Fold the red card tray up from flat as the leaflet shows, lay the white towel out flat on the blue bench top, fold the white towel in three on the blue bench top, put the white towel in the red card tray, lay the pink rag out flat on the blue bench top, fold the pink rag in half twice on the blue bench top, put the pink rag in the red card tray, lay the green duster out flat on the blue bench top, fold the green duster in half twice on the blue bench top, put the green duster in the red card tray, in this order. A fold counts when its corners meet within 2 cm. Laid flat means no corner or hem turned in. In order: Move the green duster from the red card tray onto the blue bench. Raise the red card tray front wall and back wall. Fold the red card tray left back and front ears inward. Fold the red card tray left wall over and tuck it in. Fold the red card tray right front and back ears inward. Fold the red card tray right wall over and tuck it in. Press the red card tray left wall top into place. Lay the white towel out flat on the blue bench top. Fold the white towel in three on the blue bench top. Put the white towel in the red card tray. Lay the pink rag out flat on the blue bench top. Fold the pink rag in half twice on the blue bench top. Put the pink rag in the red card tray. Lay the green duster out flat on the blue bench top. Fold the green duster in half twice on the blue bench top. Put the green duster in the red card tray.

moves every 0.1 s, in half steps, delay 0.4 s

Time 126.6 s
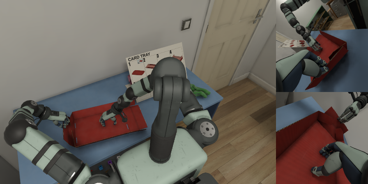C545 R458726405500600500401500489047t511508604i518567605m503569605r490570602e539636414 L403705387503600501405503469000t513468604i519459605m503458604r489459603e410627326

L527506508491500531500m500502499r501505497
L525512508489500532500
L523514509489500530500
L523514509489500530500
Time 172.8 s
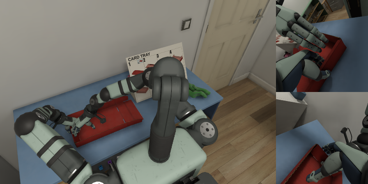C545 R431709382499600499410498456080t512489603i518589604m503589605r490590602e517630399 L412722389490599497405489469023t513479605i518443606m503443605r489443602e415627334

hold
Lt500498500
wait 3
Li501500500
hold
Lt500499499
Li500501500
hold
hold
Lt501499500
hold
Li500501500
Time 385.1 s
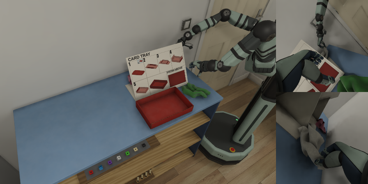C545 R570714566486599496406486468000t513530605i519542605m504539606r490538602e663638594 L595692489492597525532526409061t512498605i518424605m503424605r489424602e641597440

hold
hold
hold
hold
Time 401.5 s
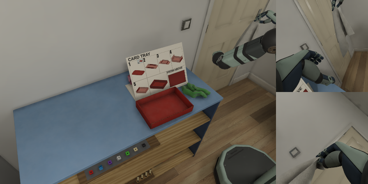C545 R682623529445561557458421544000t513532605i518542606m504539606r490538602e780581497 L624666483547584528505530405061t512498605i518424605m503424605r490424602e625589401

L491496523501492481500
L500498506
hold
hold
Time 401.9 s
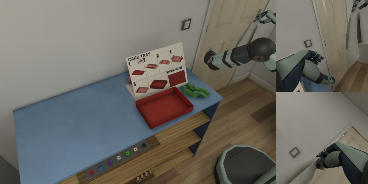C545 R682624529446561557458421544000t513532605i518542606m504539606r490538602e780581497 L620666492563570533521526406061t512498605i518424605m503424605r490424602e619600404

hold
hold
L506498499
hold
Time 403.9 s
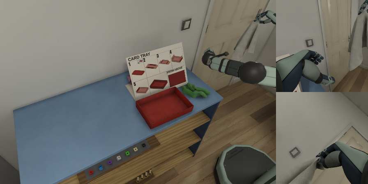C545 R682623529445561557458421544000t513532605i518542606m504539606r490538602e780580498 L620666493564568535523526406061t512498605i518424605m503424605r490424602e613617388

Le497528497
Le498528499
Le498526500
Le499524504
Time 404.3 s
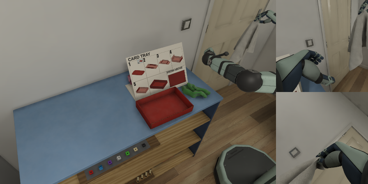C545 R682623529445561557458421544000t513532605i518542606m504539606r490538602e780580497 L620666493564568535523526406061t512498605i518424605m503424605r490424602e612624386

hold
hold
hold
hold
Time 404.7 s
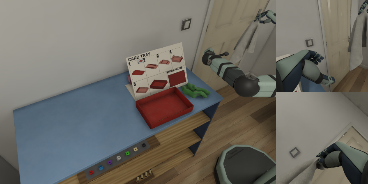C545 R682623529445561557458421544000t513532605i518542606m504539606r490538602e780581497 L620666493564568535523526406061t512498605i518424605m503424605r490424602e611630385

hold
R502480500503500503500
R500462502508500508500
R500458502509500510500
R502458501508500508500
R503458503508498508500
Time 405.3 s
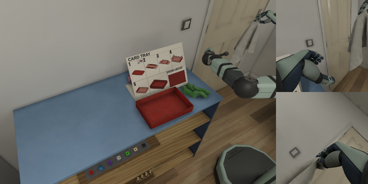C545 R682623529445561557458421544000t513532605i518542606m504539606r490538602e781580497 L620666493564568535523526406061t512498605i518424605m503424605r490424602e611630385

R501464506508498508500
R503478503506500507500
R502490500
hold
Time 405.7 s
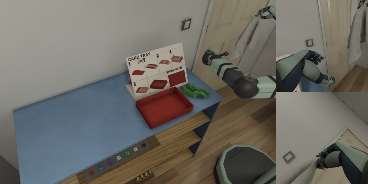C545 R681614530442554561463416539000t513532605i518542605m504539606r490538602e783579496 L620666493564568535523526406061t512498605i518424605m503424605r490424602e611630385

hold
hold
B500501500
B500504500
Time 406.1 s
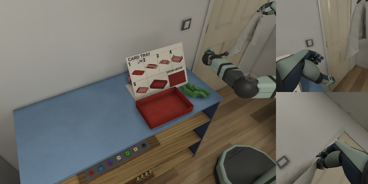C545 R681610531440550562466413536000t513532605i518542605m504539606r490538602e784579496 L620666493564568535523526406061t512498605i518424605m503424605r490424602e611630385

B500507500
B500512500
B500516500
B500520500
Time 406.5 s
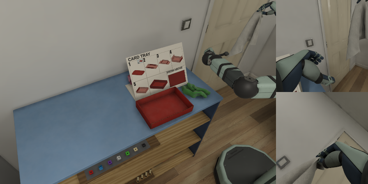C545 R680610531439550562466413536000t513532605i518542605m504539606r490538602e783579495 L620666493564568535523526406061t512498605i518424605m503424605r490424602e611630384

B500524500
B500527500
B500531500
B500534500
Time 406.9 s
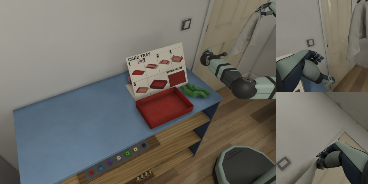C545 R676610528439550562466413536000t513532605i518542605m504539606r490538602e778579492 L615666491564568535523526406061t512498605i518424605m503424605r490424602e605630381

B500538500
B500541500
B500544500
B500547499
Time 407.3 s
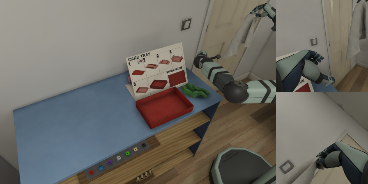C545 R665610522439550562466413536000t513532605i518542605m504539606r490538602e766579486 L604666485564568535523526406061t512498605i518424605m503424605r490424602e593630375

B500549499
B500552500
B500554500
B500556500
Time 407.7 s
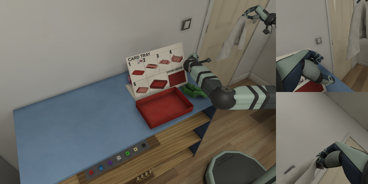C545 R648610513439550562466413536000t513532605i518542605m504539606r490538602e749579476 L588666475564568535523526406061t512498605i518424605m503424605r490424602e577630366

B500558500
B500560500
B501561500
B501563500
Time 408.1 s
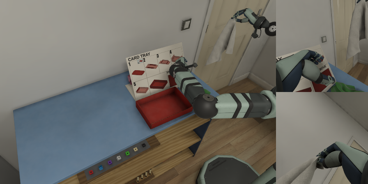C545 R628610502440550562466413536000t513532605i518542605m504539606r490538602e729579465 L568666464564568535523526406061t512498605i518424605m503424605r490424602e556630354

B500564499
B500564499
B500565500
R505498497 B500565500
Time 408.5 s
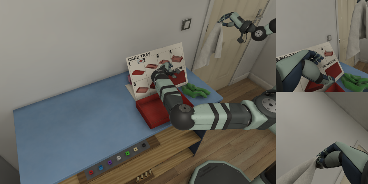C545 R604610489440550562466413536000t513532605i518542605m504539606r490538602e705579452 L544666452564568535523526406061t512498605i518424605m503424605r490424602e532630341

B500565500
B500566500
B500564500
B500562500
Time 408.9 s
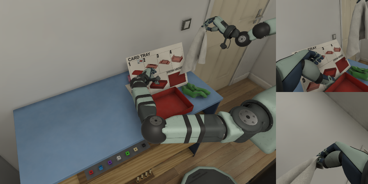C545 R579610475440550562466413536000t513532605i518542605m504539606r490538602e680579438 L519666438564568534523526406061t512498605i518424605m503424605r490424602e507630328

B500562499
B500562499
B500560500
B500558500
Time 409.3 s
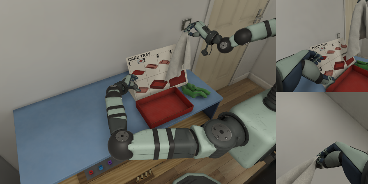C545 R554610461440550562466413536000t513532605i518542605m504539606r490538602e655579424 L494666424564568535523526406061t512498605i518424605m503424605r490424602e482630314

B500556500
B500553500
B500551500
B500549499
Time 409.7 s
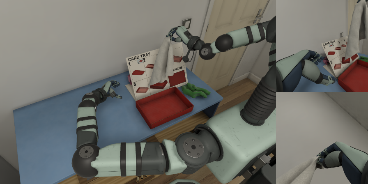C545 R531610449440550562466413536000t513532605i518542605m504539606r490538602e632579412 L471666412564568534523526406061t512498605i518424605m503424605r490424602e459630301

B500546500
B500543500
B500540500
B500536500
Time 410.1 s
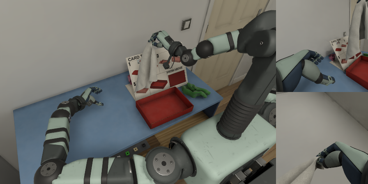C545 R511610438440550563466413536000t513532605i518542605m504539606r490538602e612579401 L450666401564568534523526406061t512498605i518424605m503424605r490424602e439630291

B500533500
B501529500
B501525500
B500522500
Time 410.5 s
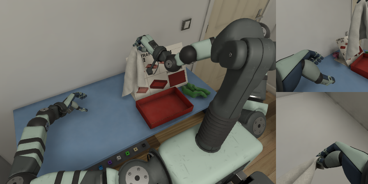C545 R494610429440550563466413536000t513532605i518542605m504539606r490538602e597579392 L434666391565568534523526406061t512498605i518424605m503424605r490424602e423630282

B500518499
B500514499
B500510500
B500506500
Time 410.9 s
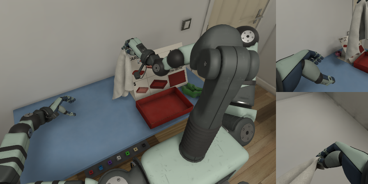C545 R484610423440550563466413536000t513532605i518542605m504539606r490538602e587579387 L423666386564568534523526406061t512498605i518424605m503424605r490424602e413630277

hold
hold
hold
hold
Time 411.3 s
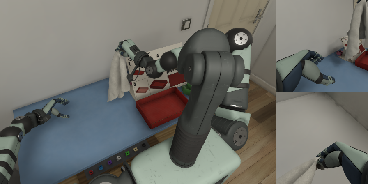C545 R479610420440550563466413536000t513532605i518542605m504539606r490538602e583579384 L418666383565568534522526406061t512498605i518424605m503424605r490424602e409630275

hold
hold
hold
hold
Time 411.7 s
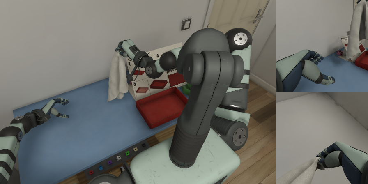C545 R479610421440550563466413536000t513532605i518542605m504539606r490538602e582579384 L419666384564568534522526406061t512498605i518424605m503424605r490424602e409630275

hold
hold
hold
hold
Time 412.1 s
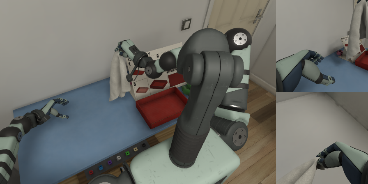C545 R479610420440550563466413536000t513532605i518542605m504539606r490538602e582579384 L418666383565568534522526406061t512498605i518424605m503424605r490424602e409630275

hold
hold
hold
hold
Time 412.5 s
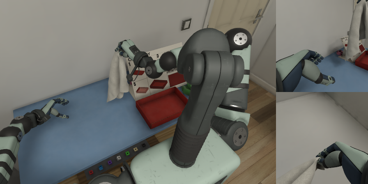C545 R479610420440550563466413536000t513532605i518542605m504539606r490538602e582579384 L418666383565568534522526406061t512498605i518424605m503424605r490424602e409630275

hold
hold
hold
hold
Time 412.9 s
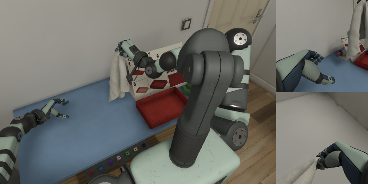C545 R479610420440550563466413536000t513532605i518542605m504539606r490538602e582579384 L418666383565568534522526406061t512498605i518424605m503424605r490424602e409630275

hold
hold
hold
hold
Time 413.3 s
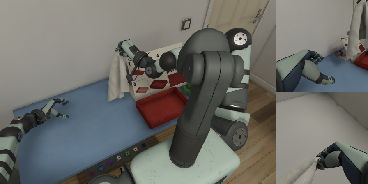C545 R479610420440550563466413536000t513532605i518542605m504539606r490538602e582579384 L418666383565568534522526406061t512498605i518424605m503424605r490424602e409630275

hold
hold
L530488503501494489500t500499500
L558478508501490479500t500497500i500503500m500501500r500501500
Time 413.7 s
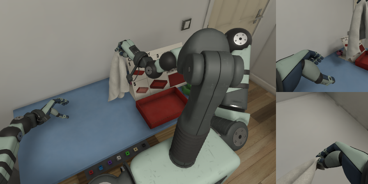C545 R479610420440550563466413536000t513532605i518542605m504539606r490538602e582579384 L418666383565568534522526406061t512498605i518424605m503424605r490424602e409630275

L568476508502488477500t500500499i500501500
L568478508502486475500t500498500i500502500
L565480511502486475500t500491500i500506500m500504500r500501500
L563482513502488475500t500499500i500501500m500501500r500501500
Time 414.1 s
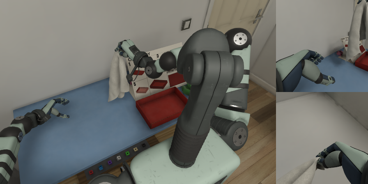C545 R479610421440550563466413536000t513532605i518542605m504539606r490538602e582579384 L422664384567564536526525407061t512498605i518424605m503424605r490424602e409630273

L563482511502488475500r500501500
L562480509500488475500t500503500i500498500m500500501r500501500
L564478507500488477500m500501500r500501500
L567476504502488477500m500501500r500502500
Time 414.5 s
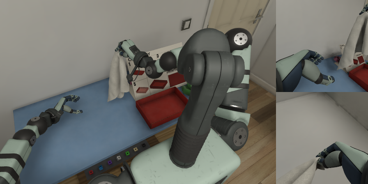C545 R479610420440550563466413536000t513532605i518542605m504539606r490538602e582579384 L436660387574551544540520410053t513493605i518428605m503426605r490425602e409632273

L567478504502486475500t500499500i500501500
L567480506502486475500m500501500
L566480510502488477500t500496500i500503500
L560480510501490479500t500499500i500501500e501512543
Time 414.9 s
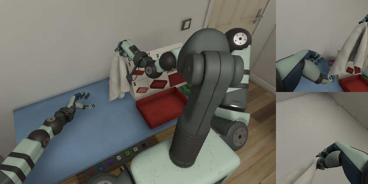C545 R479610421440550563466413536000t513532605i518542605m504539606r490538602e582579384 L450655389578536551551512415055t512495605i518427605m503427605r490426602e409632275

L538488505500492485500
L515496500i500499500
hold
hold
